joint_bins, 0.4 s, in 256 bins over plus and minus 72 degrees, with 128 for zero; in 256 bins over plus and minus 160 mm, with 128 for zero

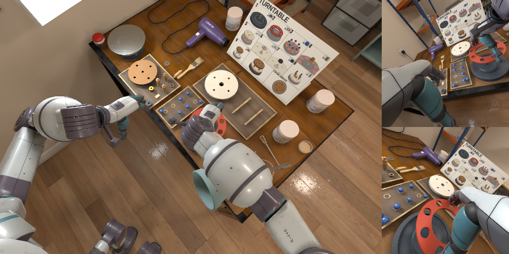R joints -41 141 73 111 58 -70 83, 783 -73 855, 1 -1 -100, 100 -3 1, 119, tips 22 -30 143, 30 144 144, 6 144 147. L joints 92 42 -36 135 51 -115 60, 621 158 955, 0 0 -100, -100 0 0, 119, tips 21 14 152, 30 -130 154, 6 -130 154. Torso joints 282. Base. Camera 481 -184 1695, 29 18 -94, 51 -86 -1

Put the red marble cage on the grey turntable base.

125 129 126 132 123 130 132 255 128 128 128 128 128 128 128 127 128 129 128 128 128 129 127 128 255 128 128 128 128 128 128 128 128 128 125 128 128 128
